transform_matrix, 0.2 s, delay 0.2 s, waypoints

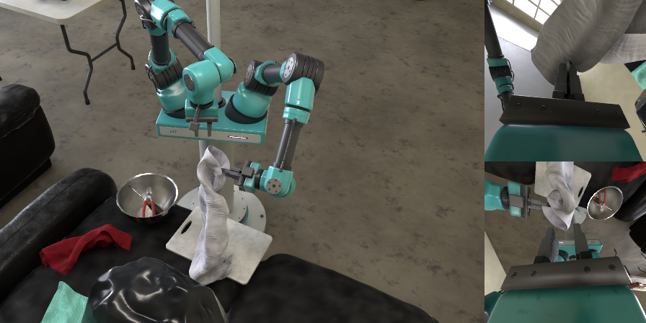R 584 67 1169, 0 -1 -100, 16 -99 1, 28. L 547 144 961, -25 -97 -6, 90 -21 -39, 2. Camera 1647 305 2057, -72 -8 -69, -12 99 1
right matrix: 0.987 0.162 -0.004 0.584 0.162 -0.987 -0.008 0.067 -0.005 0.007 -1.000 1.169; gripper: 0.028
left matrix: -0.367 0.895 -0.253 0.547 0.149 -0.212 -0.966 0.144 -0.918 -0.392 -0.056 0.961; gripper: 0.002

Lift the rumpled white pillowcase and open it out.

right matrix: 0.866 0.501 0.000 0.593 0.500 -0.866 -0.008 0.025 -0.004 0.007 -1.000 1.159; gripper: 0.046
left matrix: -0.308 0.904 -0.295 0.543 0.181 -0.249 -0.951 0.142 -0.934 -0.347 -0.087 0.972; gripper: 0.000
